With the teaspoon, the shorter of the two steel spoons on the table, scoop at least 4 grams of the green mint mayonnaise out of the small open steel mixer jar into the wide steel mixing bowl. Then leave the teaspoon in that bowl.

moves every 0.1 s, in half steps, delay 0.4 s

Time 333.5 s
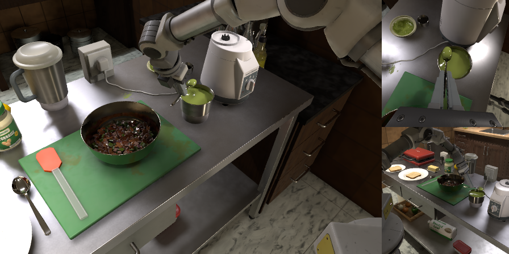C544 R497629421529586542585497447006e543534347

R494498492
R486496483
R473492464500502500500
R461488448
R447488433498504499500
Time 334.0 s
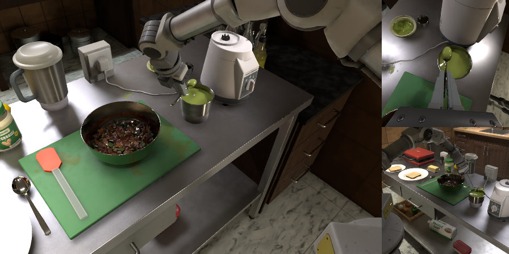C544 R497629421529586542585497447006e543534347

R439492424497504500500
R436498418497504500500
R436500415499504502500
R436500415499504502500
R434498417499504502500
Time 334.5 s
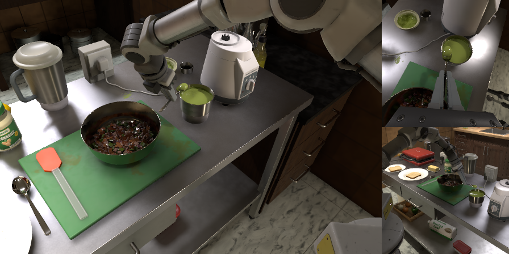C544 R488627410530586541584497446006e539533342

R433498416496504502500
R434498417490504505500
R445494429474504515500
R456488444459504526500
R469484463447504534500
